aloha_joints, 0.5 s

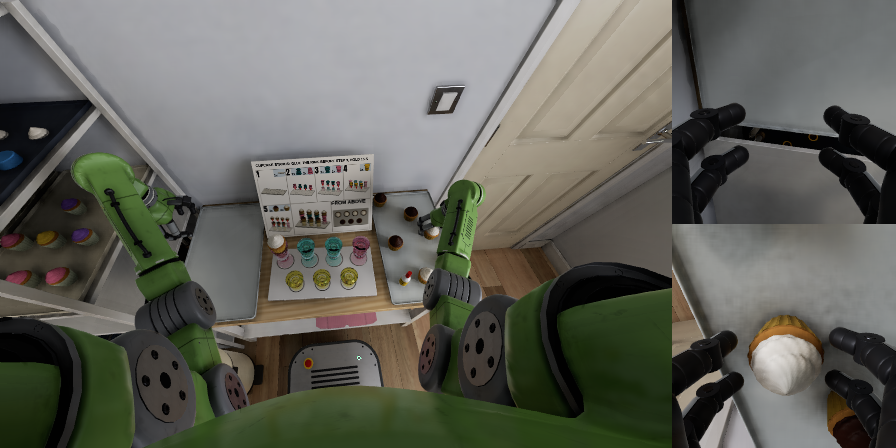R joints 29 2 46 50 39 -111 -74, 523 -423 41, 14 -2 -99, 14 99 0, 66, tips 18 -41 146, 18 41 146, -18 41 147, -18 -41 147. L joints 29 -7 78 50 63 -144 30, 510 406 229, 21 0 -98, -98 0 -21, 57, tips 18 36 147, 18 -36 147, -18 -36 147, -18 36 147. Torso joints 729. Base. Camera 103 -7 783, 54 -5 -84, -9 -100 0
[0.509, -0.124, 1.370, 0.871, 1.099, -2.505, 0.524, 0.45, 0.018, 0.036, 0.147, 0.018, -0.036, 0.147, -0.018, -0.036, 0.147, -0.018, 0.036, 0.147, 0.499, 0.037, 0.800, 0.881, 0.678, -1.935, -1.298, 0.53, 0.018, -0.041, 0.146, 0.018, 0.041, 0.146, -0.018, 0.041, 0.147, -0.018, -0.041, 0.147, 0.729, 0.000, 0.000, 0.000]

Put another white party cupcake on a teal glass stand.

[0.509, -0.124, 1.370, 0.871, 1.099, -2.505, 0.524, 0.45, 0.018, 0.036, 0.147, 0.018, -0.037, 0.146, -0.018, -0.036, 0.147, -0.018, 0.037, 0.147, 0.497, 0.039, 0.771, 0.880, 0.654, -1.889, -1.321, 0.53, 0.018, -0.041, 0.146, 0.018, 0.041, 0.146, -0.018, 0.041, 0.147, -0.018, -0.041, 0.147, 0.729, 0.000, 0.000, 0.000]
